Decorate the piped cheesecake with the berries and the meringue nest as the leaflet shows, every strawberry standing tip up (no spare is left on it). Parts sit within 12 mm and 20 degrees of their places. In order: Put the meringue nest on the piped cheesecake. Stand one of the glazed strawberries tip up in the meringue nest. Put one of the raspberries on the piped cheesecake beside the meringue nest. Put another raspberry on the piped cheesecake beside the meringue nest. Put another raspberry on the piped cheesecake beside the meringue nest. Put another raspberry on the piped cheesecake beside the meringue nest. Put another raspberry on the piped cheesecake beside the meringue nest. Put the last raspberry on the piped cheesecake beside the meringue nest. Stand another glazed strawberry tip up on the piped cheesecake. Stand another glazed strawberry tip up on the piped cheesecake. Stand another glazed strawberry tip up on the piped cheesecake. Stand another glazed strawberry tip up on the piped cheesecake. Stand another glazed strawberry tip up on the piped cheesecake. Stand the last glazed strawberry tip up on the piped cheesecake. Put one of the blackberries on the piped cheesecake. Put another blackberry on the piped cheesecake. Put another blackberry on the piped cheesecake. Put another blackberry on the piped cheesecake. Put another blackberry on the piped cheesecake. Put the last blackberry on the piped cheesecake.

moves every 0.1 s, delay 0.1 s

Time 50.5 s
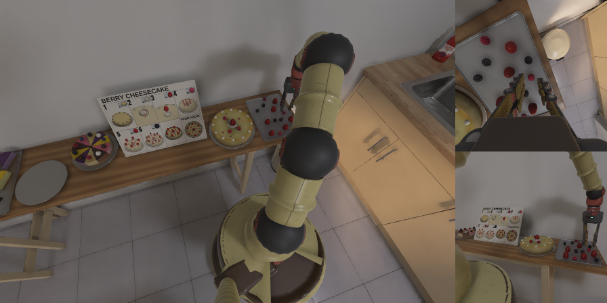C560 R577700440499600499600501494031e555570357

R500512498
R499506497
R500501498
hold
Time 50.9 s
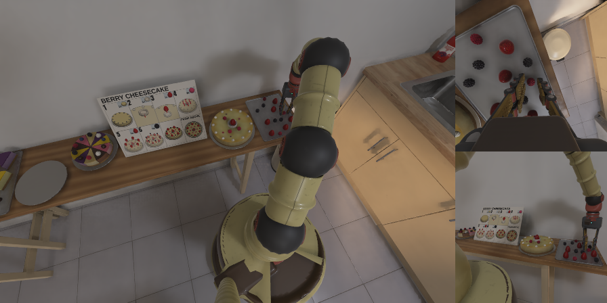C560 R577706440500600500600500494027e555573358

hold
R499498499500500500495
hold
R499496499
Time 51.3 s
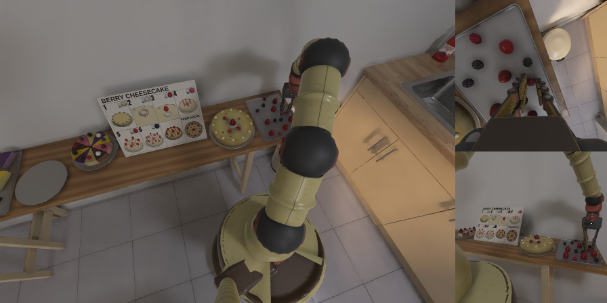C560 R577706440500600500600500494020e555573359

R500485498
R500472498
R499458498500504500500
R498454497500507500500
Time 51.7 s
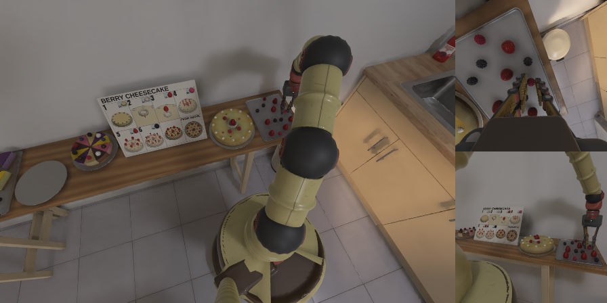C560 R577701440500600500600500494020e554570356

R499461498500509500500
R500474499499509501500
R501487500499506501500
hold
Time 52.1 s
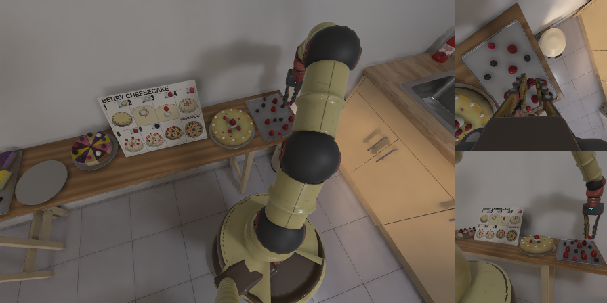C560 R577686440499600500598501482020e553563353

hold
hold
hold
hold
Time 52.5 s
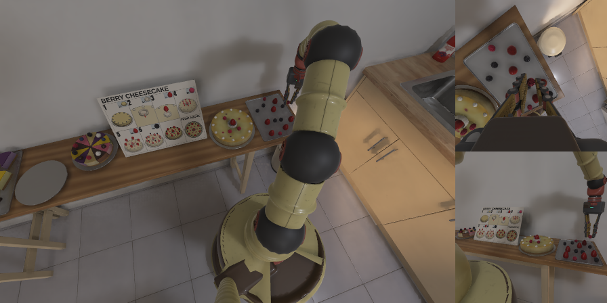C560 R577685440499600500598501480020e553563352

R499498498
hold
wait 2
R488490493500503500500
R475482488500506500500
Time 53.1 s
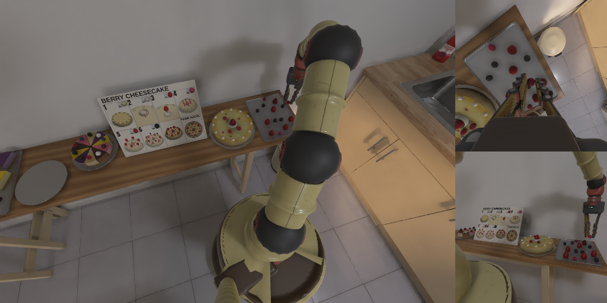C560 R577685440499600500598501480020e553563352

R461480483500507499500
R452484480500508500500
R447489481500508500500
R447492483500508501500
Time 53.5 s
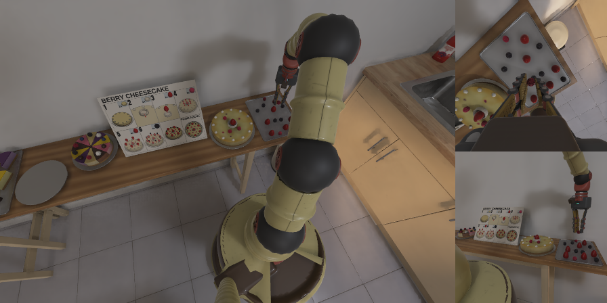C560 R562679434500600501596500471020e545555345

R448494484499508501500
R448494483499509501500
R448495480500509501500
R448496478500508501500
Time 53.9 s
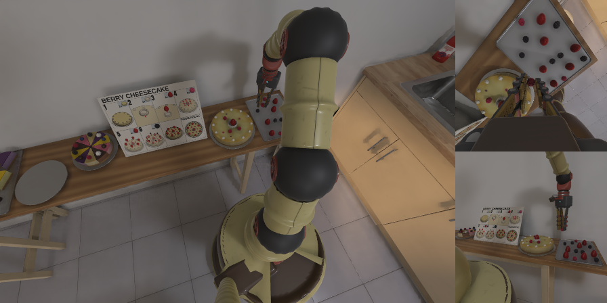C560 R538677426500600500591500458020e536549339

R448498478500508501500
R447501479500508501500
R447503479499509501500
R447503480499509501500
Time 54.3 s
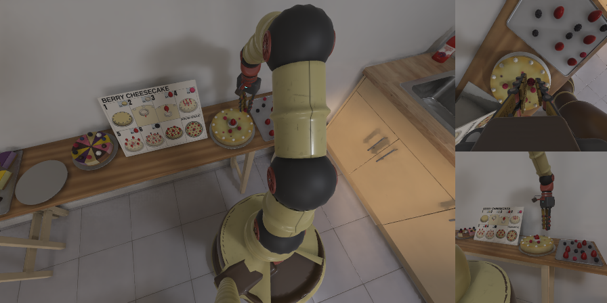C560 R517677418500600501585500448020e527546333

R447503480500508501500
R449506481500507501500
R463518485500506501500
R479531491
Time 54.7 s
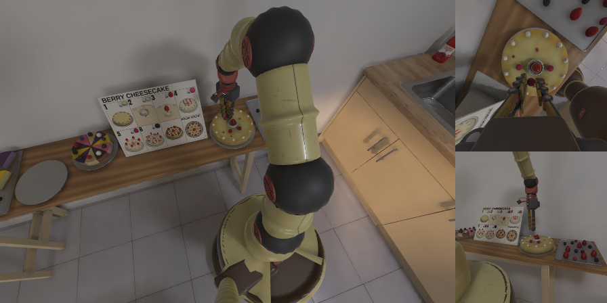C560 R496680410500600500579500438020e519545330

R494535497
R501529500
R503520500
R502513500501501500514
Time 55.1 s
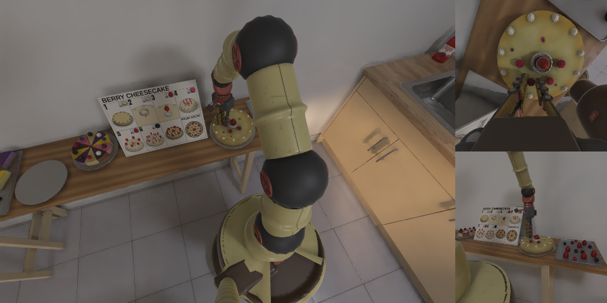C560 R492692409500600500577500437020e515551335

R501505500501501500507
R501501499500500500500
hold
hold
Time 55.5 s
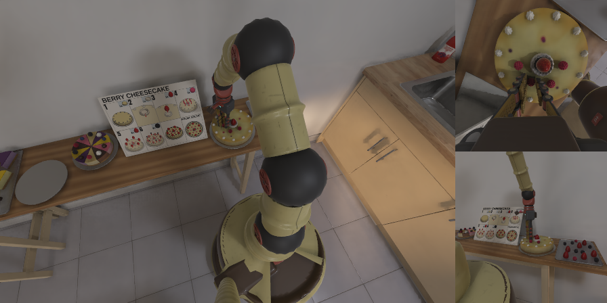C560 R493696409499600500577501436021e514552337

hold
hold
R500498499
hold
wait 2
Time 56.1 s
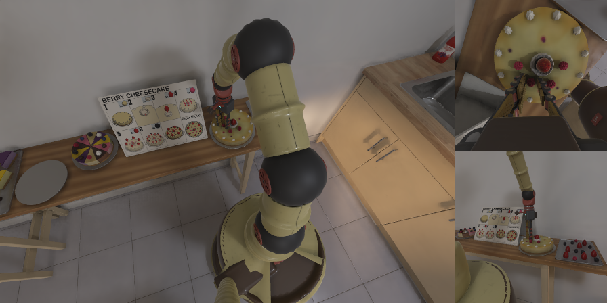C560 R493696409499600500577501436027e514553337

hold
hold
R501498500
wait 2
R501499499
hold
R501496499
R500482498
R500466498500500500504
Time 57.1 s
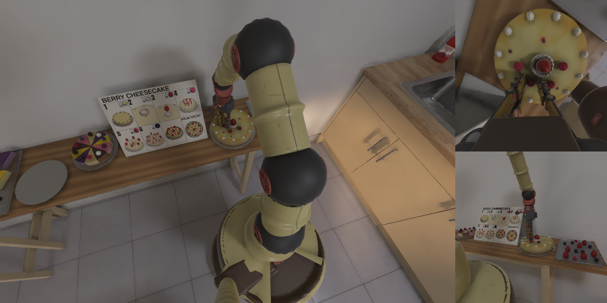C560 R493695409499600500577500436027e514553337

R502452499500502500500
R508449499500505500500
R525463499500508500500
R543483499500510500500
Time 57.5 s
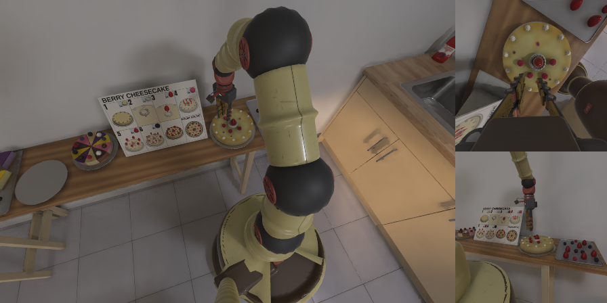C560 R495677409499600501574501433031e517545329

R556502498499511500500
R559510497499511500500
R558517495499511500500
R556520493500511499500
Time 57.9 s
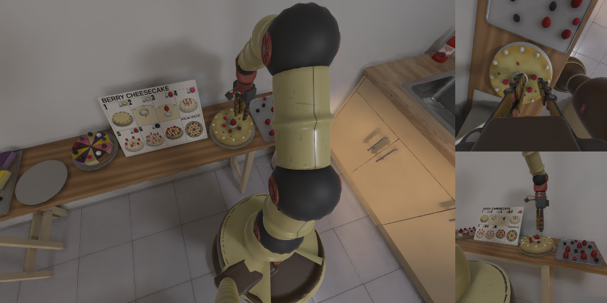C560 R514677409499600500564501424031e526543327

R556520492500511499500
R555519493501511499500
R555518493500511499500
R554518493500511498500
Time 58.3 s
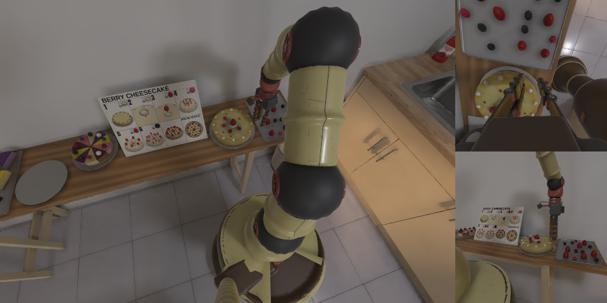C560 R540687407498600501550502413031e535545330

R552517495500511498500
R549516496500510499500
R542511497500510499500
R532507497501508499500
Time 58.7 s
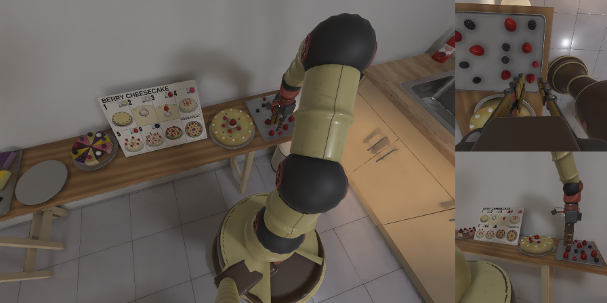C560 R561694405498600500536501407031e544549333

R517502498501505499500
hold
hold
hold
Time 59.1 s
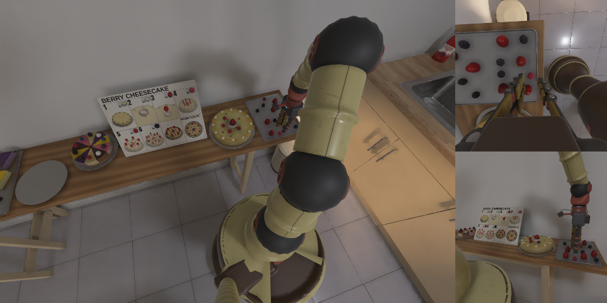C560 R567695405499600501530501405031e548550334

hold
hold
R501508499
R501517499
R500522499
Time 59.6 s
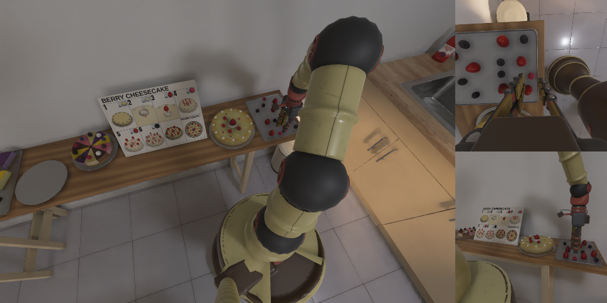C560 R567696405499600501530501405031e548551335

R500519500500500499491
R499514498
R499508498
R499502499501500500500
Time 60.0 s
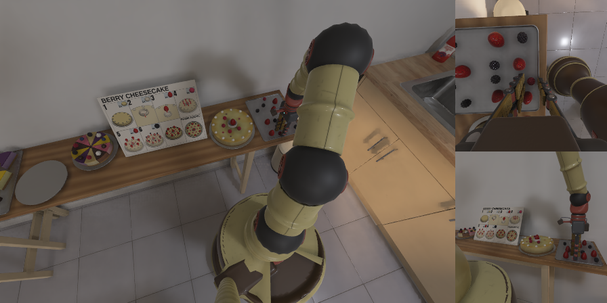C560 R567705405500600500530500405031e549556340

hold
hold
R500498498500500500495
hold
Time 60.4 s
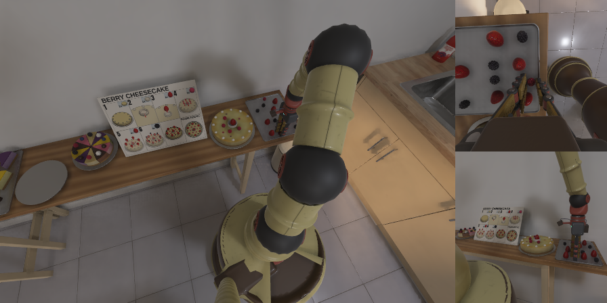C560 R567706405500600501530501405022e550556340

hold
hold
R499496499500500500496
R499486499
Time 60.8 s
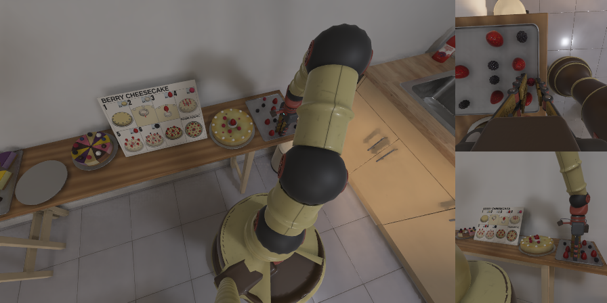C560 R567706405500600500530501405020e550556340

R499474498
R499461498500498500500
R499456498500495500500
R499461500500491500500
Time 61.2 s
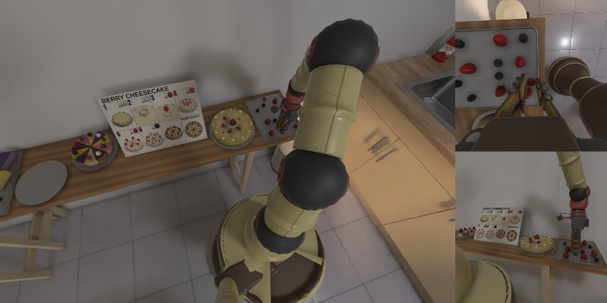C560 R567697405500600501531501405020e548551335

R500473500500489500500
R501487500499492500500
R501494500
hold
